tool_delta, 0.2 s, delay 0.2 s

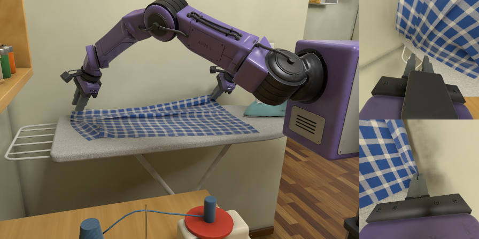R 170 331 1316, -42 78 46, -17 -56 81, 3. L -353 299 1002, -45 86 26, 53 49 -69, 21. Camera 1256, 1 32 95, 100 -3 0

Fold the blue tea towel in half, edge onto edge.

R500500500500500500497 L487556471470503470489
